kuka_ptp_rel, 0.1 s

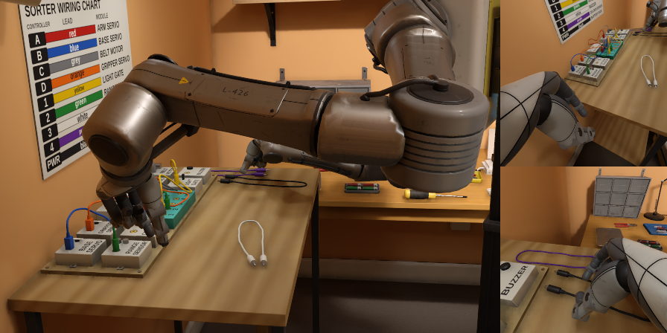R joints 17 4 -32 96 -34 -93 117, 636 -158 43, 53 14 -84, 25 -97 0, 11, tips 16 31 123, 18 70 124, 7 47 80, -11 43 72. L joints -46 68 49 110 114 -73 -24, 299 604 203, -11 -32 -94, -94 34 0, 10, tips 15 -32 134, 16 -70 135, 7 -47 80, -11 -43 71. Torso joints 761. Base. Camera -271 1233 545, 52 -81 -28, -85 -53 -4

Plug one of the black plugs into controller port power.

R: PTP_REL {A1 1.05, A2 0.13, A3 -0.21, A4 -1.40, A5 0.66, A6 0.22, A7 0.75}
R: GRIP(11.0)
L: GRIP(11.0)
